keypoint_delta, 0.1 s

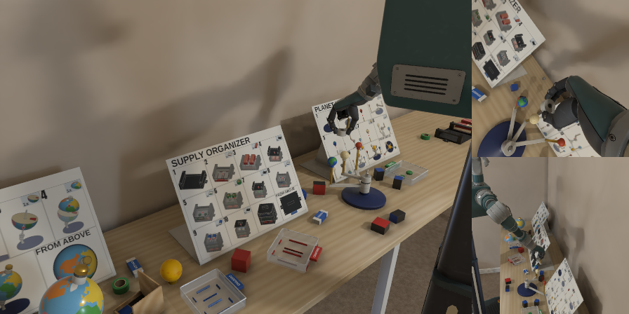R 346 466 1150, 0 100 1, -88 0 48, 24, tips 14 27 124, 24 65 125, 7 66 125, -10 43 55, -22 41 51. Base. Camera 709, -1 44 90, 100 2 0

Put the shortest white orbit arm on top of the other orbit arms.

R544524481485499504515499496t501519494i499492498m500490496r500500500l501500501 B500500500
